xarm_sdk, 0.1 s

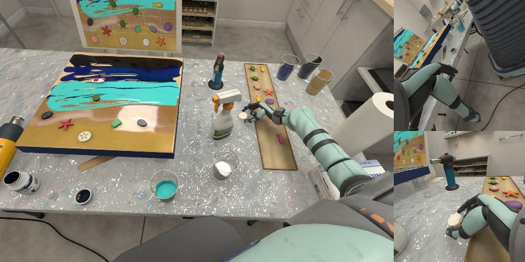R 466 -443 15, 32 72 -61, 91 -41 0, 28, tips 13 11 104, 13 67 105, 5 36 62. L 271 518 101, -7 -3 -100, -41 91 0, 81, tips 13 16 100, 18 -95 101, 3 -95 102. Base. Head -25 50. Camera 117 -32 611, 49 -27 -83, -42 -91 5
right.set_servo_cartesian([465.7, -443.4, 15.3, -179.6, -52.1, 65.8])
right.set_gripper_position(292)
right.move_thumb(12.8, 11.4, 104.1)
right.move_index(13.1, 66.9, 105.3)
right.move_middle(5.4, 36.5, 62.5)
left.set_servo_cartesian([270.5, 517.5, 100.9, 180.0, -4.3, -155.8])
left.set_gripper_position(850)
left.move_thumb(13.1, 16.2, 100.1)
left.move_index(17.7, -95.1, 101.0)
left.move_middle(3.4, -95.1, 102.5)
base.move(0.0, 0.0, 0.0)
head.move(-24.9, 50.1)

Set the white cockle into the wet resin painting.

right.set_servo_cartesian([466.1, -444.0, 13.7, -179.6, -52.0, 65.7])
right.set_gripper_position(295)
right.move_thumb(12.9, 11.2, 104.1)
right.move_index(13.1, 67.1, 105.3)
right.move_middle(5.4, 36.5, 62.6)
left.set_servo_cartesian([270.5, 517.6, 101.1, 180.0, -4.3, -155.8])
left.move_thumb(12.8, 16.7, 99.8)
left.move_index(18.1, -95.0, 101.4)
head.move(-24.8, 50.0)
